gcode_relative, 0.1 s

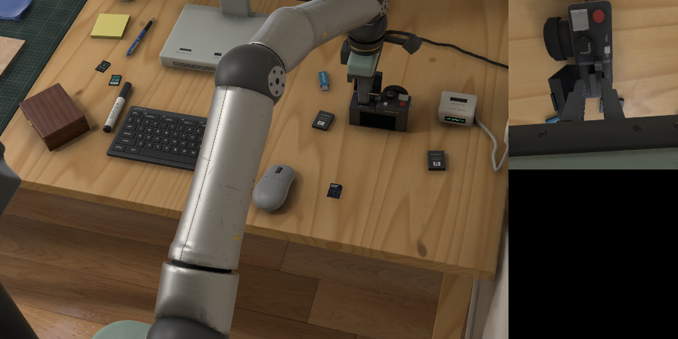R 703 -105 818, -1 0 -100, -100 0 1, 19. Camera -358 -312 1934, 58 25 -78, 29 -95 -10

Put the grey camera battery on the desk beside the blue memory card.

G91 G1 X0.1 Y-0.1 Z-3.2
